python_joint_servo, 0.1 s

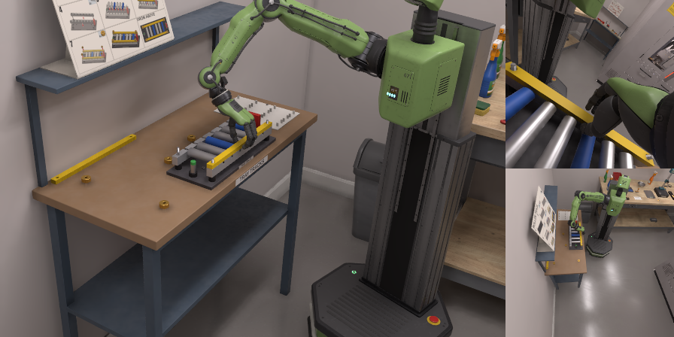R joints -53 137 85 66 42, 432 -338 73, -3 4 -100, -31 95 5, 29, tips 15 25 125, 21 69 125, 4 68 125, -12 69 122. Torso joints 657. Base. Camera 1668 920 964, -62 -61 -49, -72 69 5
arm.servo_j([-0.922, 2.386, 1.484, 1.151, 0.742])
arm.gripper.move(0.029)
arm.move_thumb(0.015, 0.025, 0.125)
arm.move_index(0.021, 0.069, 0.125)
arm.move_middle(0.004, 0.068, 0.125)
arm.move_ring(-0.012, 0.069, 0.122)
torso.move(0.657)
base.move(0.000, 0.000, 0.000)

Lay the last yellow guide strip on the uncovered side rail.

arm.servo_j([-0.927, 2.386, 1.484, 1.148, 0.739])
arm.move_ring(-0.012, 0.070, 0.122)
torso.move(0.671)
